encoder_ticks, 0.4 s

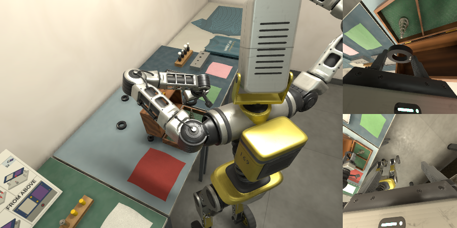R joints -9 137 37 90 -42 106 -153, 351 -305 468, 0 0 -100, 0 -100 0, 110. L joints 106 26 -107 129 -114 82 110, 391 62 173, 50 2 -87, -5 100 0, 64. Torso joints 458. Base. Camera -318 402 910, 65 -21 -73, -37 -93 -6
1941,3606,2470,3067,1575,3258,307,110,3256,2339,835,3513,756,2983,3296,64,458,0,0,2048

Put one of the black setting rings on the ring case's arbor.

1942,3606,2470,3066,1576,3259,307,110,3205,2314,778,3504,672,2960,3342,54,457,0,0,2048
